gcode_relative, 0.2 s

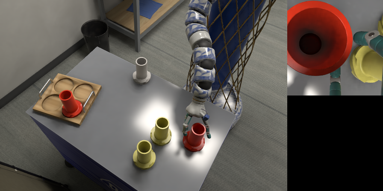R 628 -469 103, 56 -26 -79, -42 -91 0, 94, tips 0 -89 144, 33 19 147, -32 19 147. Camera 1090 -746 1115, -57 7 -82, 13 99 -1

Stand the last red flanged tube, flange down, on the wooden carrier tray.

G91 G1 X0.0 Y0.0 Z0.0 A0.0 B0.0 C0.0 S79.9
M100 (thumb) 0.0 12.1 3.1
M100 (index) -7.5 -4.9 2.8
M100 (middle) 9.3 -5.1 2.9
